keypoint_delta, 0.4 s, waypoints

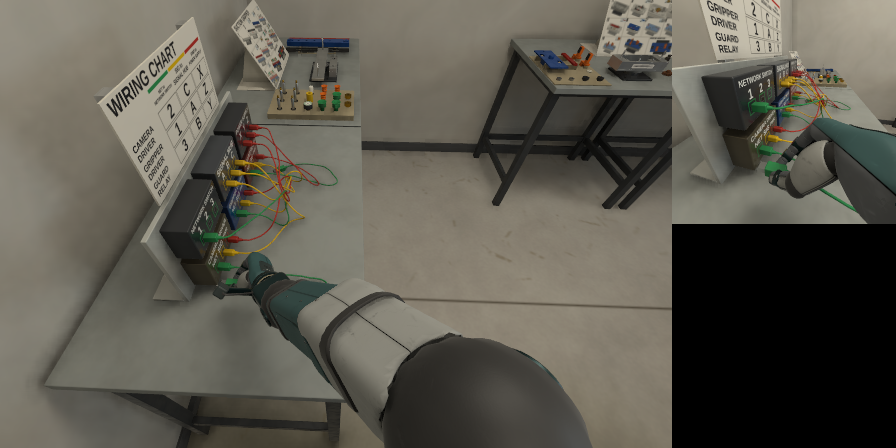R -216 593 353, -67 74 5, 9 2 100, 1, tips 15 36 124, 16 60 125, 6 45 63. Base. Head 53 49. Camera 698, 0 75 66, 100 0 0

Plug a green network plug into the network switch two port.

R506432523500500508500501499t505536480i508463479m500500501 B500500500
